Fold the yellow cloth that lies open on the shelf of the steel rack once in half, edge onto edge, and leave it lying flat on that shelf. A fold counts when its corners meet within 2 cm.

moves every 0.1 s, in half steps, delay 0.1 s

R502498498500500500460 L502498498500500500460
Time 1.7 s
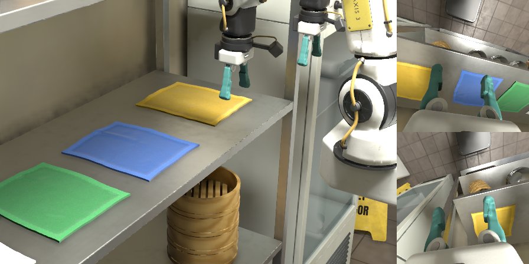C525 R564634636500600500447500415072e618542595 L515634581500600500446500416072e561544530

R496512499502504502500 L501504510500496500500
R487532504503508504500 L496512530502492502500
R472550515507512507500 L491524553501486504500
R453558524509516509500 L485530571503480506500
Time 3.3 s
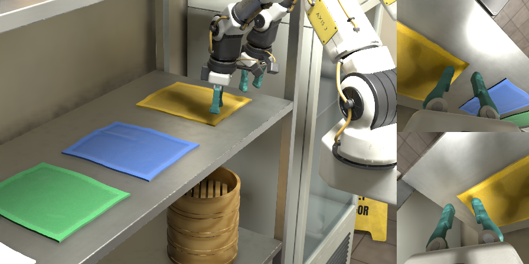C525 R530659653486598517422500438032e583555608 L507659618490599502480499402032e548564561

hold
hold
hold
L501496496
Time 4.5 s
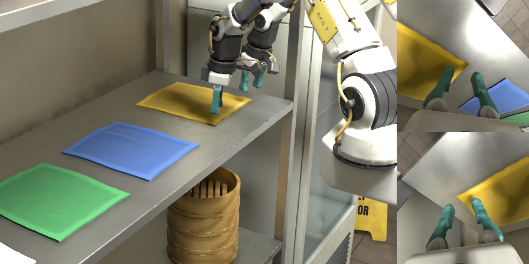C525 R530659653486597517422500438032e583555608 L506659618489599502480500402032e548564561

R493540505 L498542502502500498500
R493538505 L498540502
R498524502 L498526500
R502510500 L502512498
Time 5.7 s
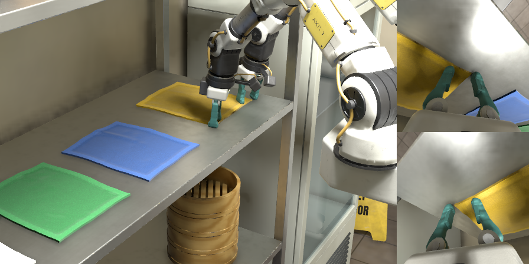C525 R528667655486597517421499438032e578561611 L506668618490599503480501402032e545569564

R498502498500500498490 L500504500498500500490
R493504493500500498490 L503504506498500500490
R487504488502500498490 L504504515498500500490
R488504486 L504504515
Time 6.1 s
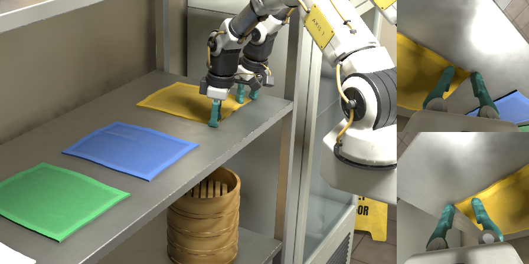C525 R527667654486597517421500438032e577561611 L506668619490599503480501402031e545570564

R491504491 L503504510
R497504496500500500490 L501502504500500502490
R499502496500500500490 L502504502500500502490
R502502498500500500494 L502502498500500500494
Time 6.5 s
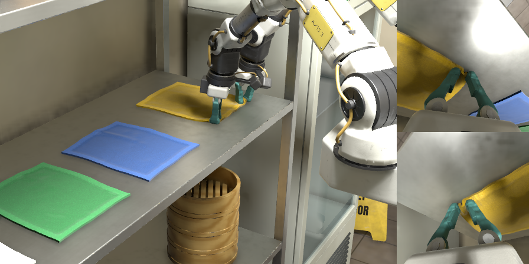C525 R525668653486597518421500438012e576561609 L506668621490599503480501402011e546571565

R502502498500500498494 L502502498500500500494
R502502500 L500502498
hold
hold
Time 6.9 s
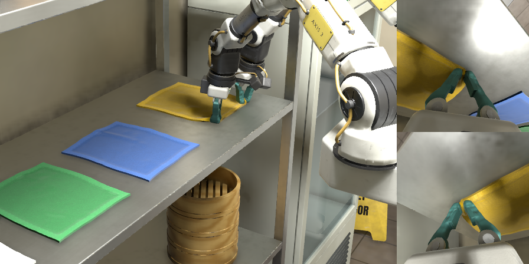C525 R525668653486597518421500438004e576561609 L506668622490599503480501402004e546571565

R522488487 L520488484
R542476475 L540476473
R557474463 L557474463
R559482461 L559480461
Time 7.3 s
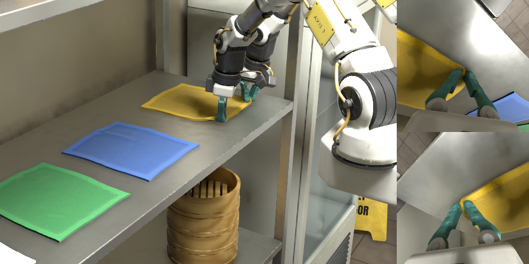C525 R530665650486597518421500438004e579558608 L511666619490599503480501402004e548568564

R540492473 L540490471
R515498490500500500500
R500500498
hold
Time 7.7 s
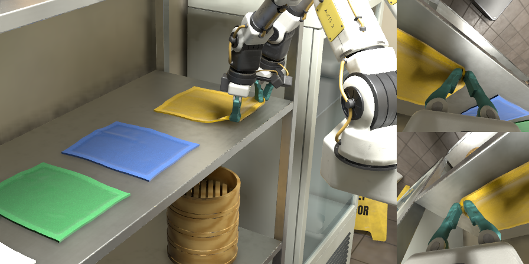C525 R537664646486597518421500438004e584554605 L518664614490599503480501402004e552562560

hold
hold
hold
hold
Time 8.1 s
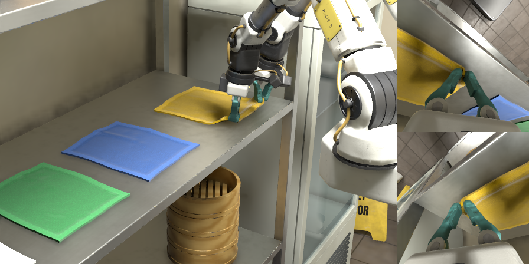C525 R536664646486597518421500438004e584554605 L517664615490599503480501402004e552562560

hold
R491478505503500506500 L492478503506500503500
R482456512506498515500 L481456510513500508500
R465438522509498521500 L463440521523500513500
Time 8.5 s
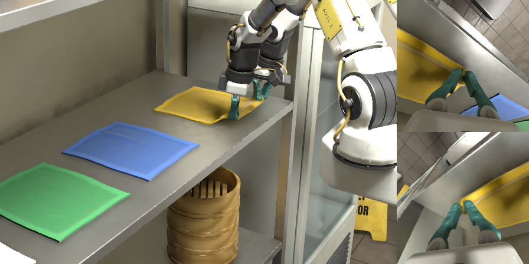C525 R535662647484597519422499438004e585553605 L516662615489599505480503402004e552561560

R448436530511498528500 L450438532528500516500
R430446539512498530500 L432448540532502516500
R421464546512498530500 L421464546532502516500
R419492550511498528500 L417490550528500514500
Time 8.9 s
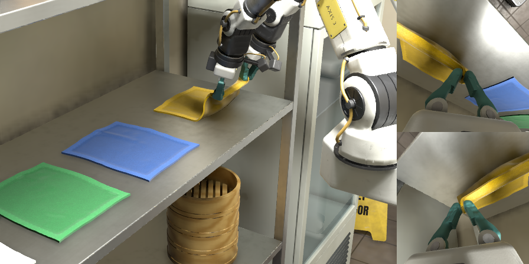C525 R524651653466591525424489436004e589551605 L505651622479595523478519404004e552558555

R421514550509498523500 L419514550523500513500
R432538544506498515500 L430538543515500508500
R441550535 L441552535
R452554528 L452554526
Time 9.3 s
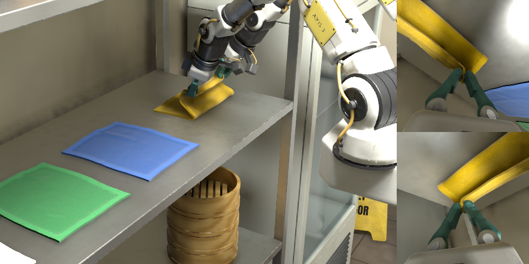C525 R509655663455584529426483435004e582557613 L490655632473590535477529407004e544564559

R459548521 L461548523
R467532518 L469532518
R476514513 L476514513
R487502506 L487502506
